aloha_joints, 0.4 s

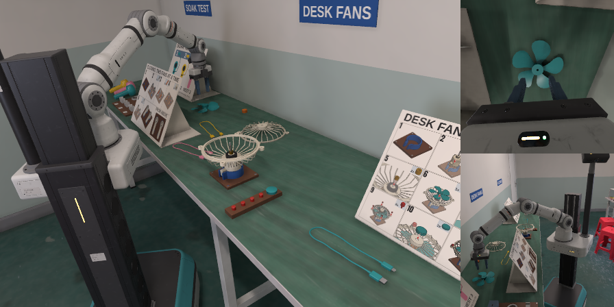R joints 30 58 63 0 60 112, 662 -349 98, 0 1 -100, 61 -79 -1, 47. Torso joints 523. Base. Camera -1034 -479 603, 89 2 -46, -4 -99 -11
[0.528, 1.004, 1.096, 0.008, 1.044, 1.949, 0.43, 0.523, 0.000, 0.000, 0.000]

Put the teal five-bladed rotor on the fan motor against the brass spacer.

[0.529, 1.008, 1.098, 0.007, 1.031, 1.948, 0.43, 0.523, 0.000, 0.000, 0.000]
